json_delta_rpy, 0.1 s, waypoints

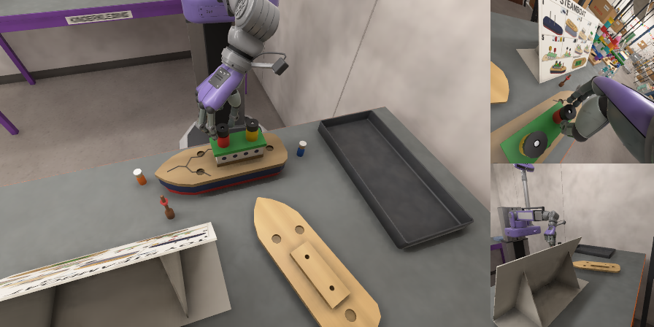R 678 -57 170, 0 2 -100, 50 -87 -2, 37, tips 15 22 122, 24 73 123, 7 74 123, -9 31 79, -18 32 70. Base. Camera 1102 -79 574, -61 11 -79, 17 99 1

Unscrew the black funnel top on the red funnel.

{"arm": {"position": {"x": 1.0, "y": -0.1, "z": 0.4}, "rotation": {"roll": -1.2, "pitch": 0.2, "yaw": -30.5}, "grip": 0.36, "thumb": {"thumb_x": 0.0, "thumb_y": 3.5, "thumb_z": 0.0}, "index": {"index_x": -0.5, "index_y": -2.0, "index_z": 0.0}, "middle": {"middle_x": 0.0, "middle_y": -3.5, "middle_z": 0.0}, "ring": {"ring_x": 0.0, "ring_y": -0.3, "ring_z": -1.0}, "little": {"little_x": 0.1, "little_y": 0.2, "little_z": 0.3}}, "base": {"forward": 0.4, "left": -0.3, "turn_left": 0.0}}
